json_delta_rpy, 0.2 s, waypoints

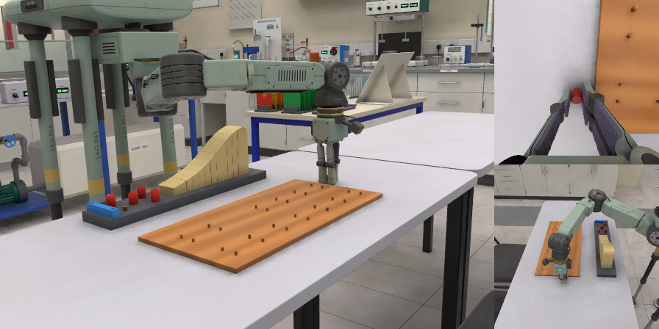R 697 142 773, 0 0 -100, -1 -100 0, 18. Base. Camera 1323 -924 1081, -63 75 -22, 77 64 -4

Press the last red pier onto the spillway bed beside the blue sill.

{"arm": {"position": {"x": 0.2, "y": 0.3, "z": 0.0}, "grip": 0.06}}
